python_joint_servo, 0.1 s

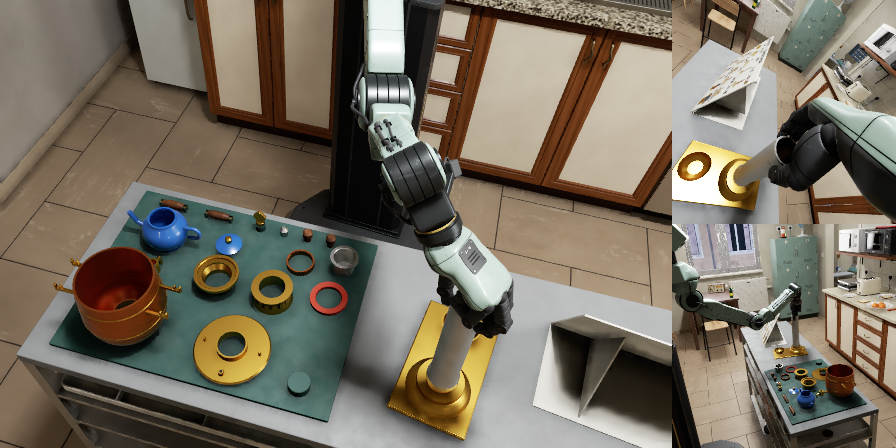R joints -21 54 66 28 -94 -41, 725 356 288, -1 0 -100, 34 94 0, 44, tips 19 24 148, 31 87 149, 8 87 149, -13 52 67. Torso joints 691. Base. Camera 1274 299 1093, -61 -18 -77, -33 94 4
arm.servo_j([-0.358, 0.943, 1.156, 0.483, -1.641, -0.715])
arm.gripper.move(0.044)
arm.move_thumb(0.019, 0.024, 0.148)
arm.move_index(0.031, 0.087, 0.149)
arm.move_middle(0.008, 0.087, 0.149)
arm.move_ring(-0.013, 0.052, 0.067)
torso.move(0.691)
base.move(0.000, 0.000, 0.000)

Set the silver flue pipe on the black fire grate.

arm.servo_j([-0.360, 0.943, 1.159, 0.482, -1.641, -0.713])
arm.gripper.move(0.028)
arm.move_thumb(0.020, 0.043, 0.144)
arm.move_index(0.030, 0.077, 0.148)
arm.move_middle(0.008, 0.077, 0.147)
